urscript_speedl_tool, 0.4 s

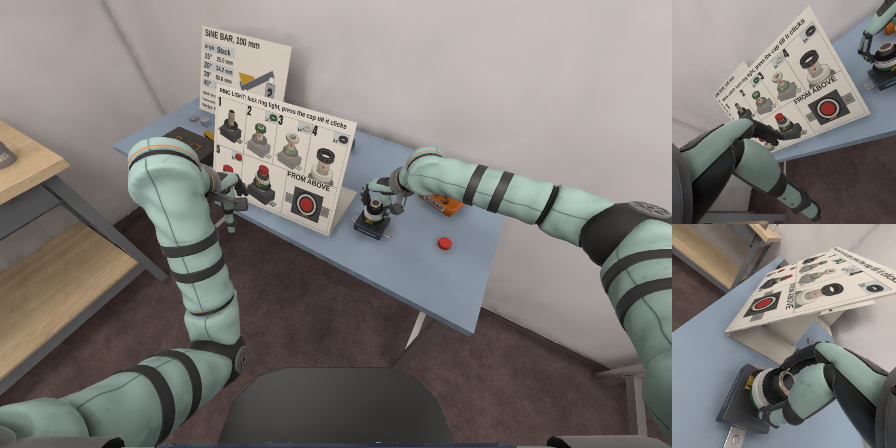R 102 518 451, 1 100 -1, -67 1 75, 49, tips 13 8 104, 18 70 105, 4 70 105. L -195 398 341, 0 100 0, 0 0 -100, 81, tips 13 10 103, 18 -89 104, 3 -90 105. Base. Head 0 50. Camera 1462, 0 79 61, 100 0 0

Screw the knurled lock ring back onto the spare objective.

speedl(in_tool([-0.001, 0.003, -0.002, -0.02, -0.01, -1.77]), a=5) # right
rq_move(98) # right
set_thumb([0.000, 0.000, 0.000]) # right
set_index([0.000, 0.000, 0.000]) # right
set_middle([0.000, 0.000, 0.000]) # right
speedl(in_tool([0.000, 0.000, 0.000, 0.00, 0.00, 0.00]), a=5) # left
rq_move(0) # left
set_thumb([0.000, 0.000, 0.000]) # left
set_index([0.000, 0.000, 0.000]) # left
set_middle([0.000, 0.000, 0.000]) # left
set_base([0.000, 0.000, 0.000])
set_head([0.00, 0.00])
